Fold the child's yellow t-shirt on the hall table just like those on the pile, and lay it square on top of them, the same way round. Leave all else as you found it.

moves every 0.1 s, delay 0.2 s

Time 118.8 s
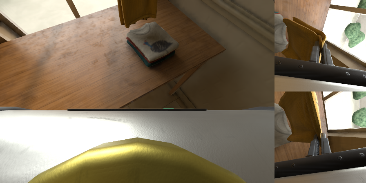C569 R515538397441568545462428558007e577526312 L487538380461570559462429559008e447495309 E500569

R495505509503500502500 L494504509503499502500
R495507509503500502500 L495507508
R495509509503500502500 L495509508502500502500
R495511508503500502500 L495511507503500502500
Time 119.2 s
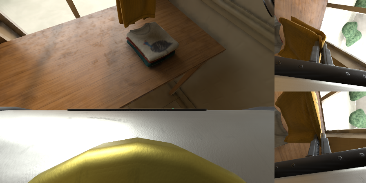C569 R512540401440565547463426556007e574527313 L484540384459567562463426556008e447497310 E500569

R495514507503500502500 L495513506503500502500
R497516505 L497515505503500501500e500504502
R499517503501500501500 L499517503
R502517498 L502518497
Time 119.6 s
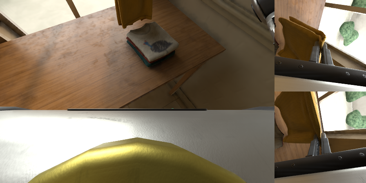C569 R510545405438561549465422553007e572530314 L482545387457564564465423553008e447500311 E500569

R505519493501500500500 L505518492
R507513489 L506513488
R508506486 L507507486
R509502483499500499500 L509503484499500500500
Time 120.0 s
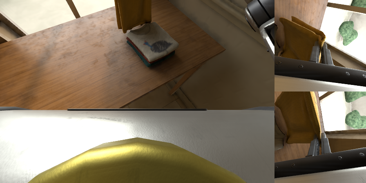C569 R511553404437560550466421552007e574535313 L483553386457563565465422552008e447503312 E500569

R511502481498500499500 L510501483
R511501481 L511501482499500499500
R511501482499500499500 L511502482499500499500
R510502483499500499500 L511502482498500499500e505496498
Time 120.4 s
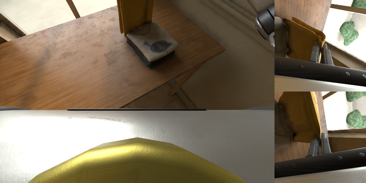C569 R514555397438561550465422553007e583538309 L486555380457563565465422553008e448502312 E500569

R510502483498500499500 L511502483e506495497
R511502483 L511502483499500499500
R512501484 L512502483
R512502484499499500500 L512502484
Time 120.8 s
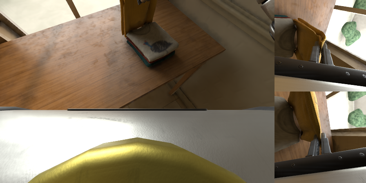C569 R519555390439563549465424554007e591539305 L491555372458565563464424554008e449501311 E500569

R511503484 L511503484499499500500
R510505485 L510505484
R510506486 L509506484500500500500
R507504491 L506504490
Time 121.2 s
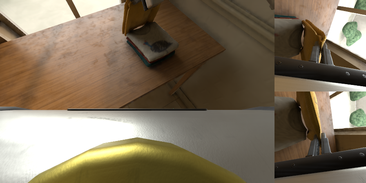C569 R524556383439564547464425555007e598540300 L496556365459566563464425555008e452500311 E500569

hold
hold
hold
R500500500
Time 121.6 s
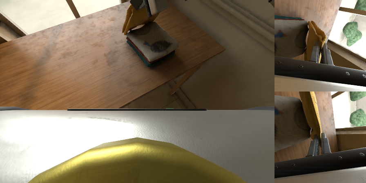C569 R527558379439564547464425555007e602541297 L499558361459566563464425555008e454501311 E500569

hold
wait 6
R502502497 L502502497
R504503494 L504504495
R506505492 L505505493
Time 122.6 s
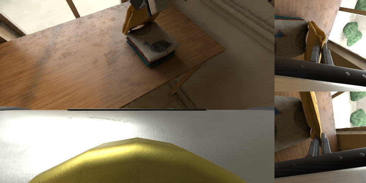C569 R527558379439564547464425555007e602541297 L499558361459566563464425555008e454501311 E500569

R506506492 L505505492
R505506491 L505506491
R505506491 L505506491
R506507491 L506507490
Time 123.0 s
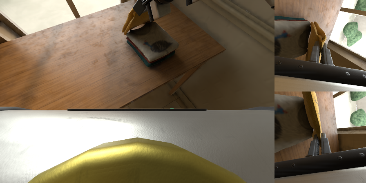C569 R529560376439564547464425555007e605541294 L501560358459566563464425555008e455502311 E500569

R507508490 L507507490
R507508490 L507508490e509502499
R507509490 L507509490e510501498
R506510490501500500500 L507510490501500500500
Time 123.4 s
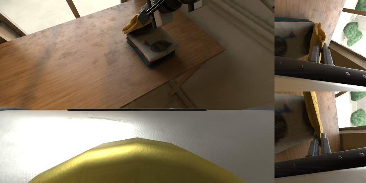C569 R531563371439564547464425555007e608543290 L503563353459566563464425555008e458503311 E500569

R506511490 L507510489501500501500
R506512490501500501500 L506511489
R507512490 L506512490501500501500
R507512490 L506512491
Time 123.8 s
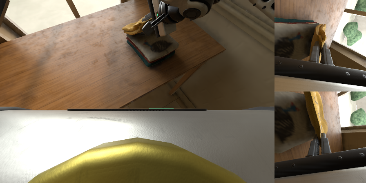C569 R534567367439563548464424554007e612544286 L506567349458565563464424555008e462504310 E500569

R506511490501499500500 L507512491501500500500
R507511491 L506512492
R506511492501500501500 L506512492501500501500
R505511493 L505511492
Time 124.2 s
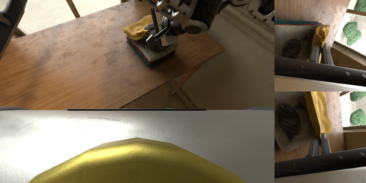C569 R537573363439562549464423553007e615545281 L509573345458564564465423554008e466507310 E500569

R505511492 L504511493
R504511493501500500500 L504511494501500500500
R503511494 L503510495
R504510495 L503510495
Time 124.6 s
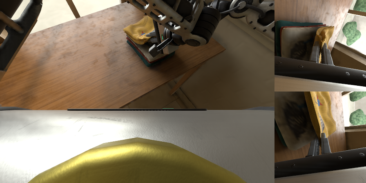C569 R539577360438561549465422553007e617546276 L511578342457563565466423553008e469511309 E500569

R503509496 L503509495
R502508497501500501500 L503508496
R502507497 L502506497
R502504498 L501504498
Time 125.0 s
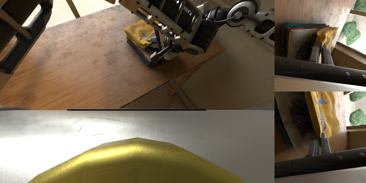C569 R540582358438561550466422552007e618547274 L512582340458563565466422552008e472514309 E500569

R501501499
hold
hold
R501501498 L502501498501499501500
R502503496 L503503497
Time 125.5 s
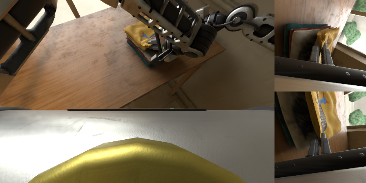C569 R541583357438560550466421552007e619547272 L513583339458563565466422553008e473515309 E500569

R504504495 L504505495
R504505494501500500500 L504505494501500500500
R504505494501500501500 L505505493
R505505493501500501500 L505506492501500501500
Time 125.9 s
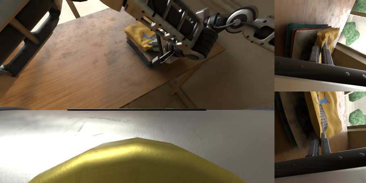C569 R542584356438560550466421552007e620547271 L514584338456562565466422552008e474516308 E500569

R505506493501499501500 L504506493501500501500e504514500
R505506494 L504506494502500501500e500519502
R504506495502500501500 L503506495e500521502
R503506494 L503505494501500501500e500519501
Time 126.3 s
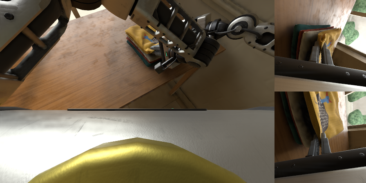C569 R544586353437558551467420550007e621546267 L516587335456561566467420551008e477520308 E500569

R503506494e501501496 L503505495501500501500e500518500
R502504496501500500500e502497496 L502504496e500515500
L501502498501500500500e500510500
L500501499e500503500
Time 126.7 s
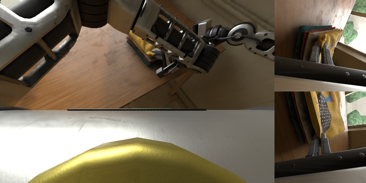C569 R545589351436557552468419549007e622546265 L517589333455559567468419549008e477528308 E500569

hold
R501500500
hold
hold
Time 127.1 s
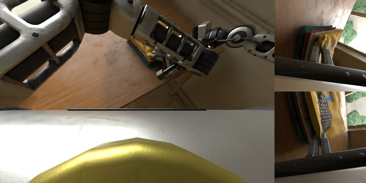C569 R545590350436556553468419548007e623545264 L517590332455559568468419549008e477530308 E500569

R500500500
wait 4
R501498499500500500507 L501499499500500500506
R501497498499500500515 L502497498499500500514
R502496498498500499500 L502496497498500499500
